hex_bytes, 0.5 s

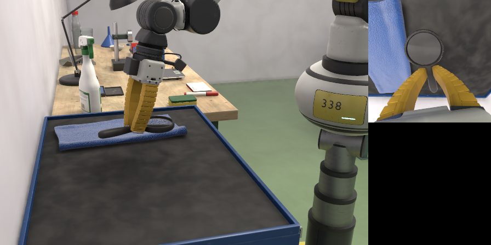R -118 353 899, -22 97 -14, 52 -1 -86, 15. Camera 421, 0 35 94, 100 0 0

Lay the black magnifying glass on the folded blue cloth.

7F6288848800800800E79
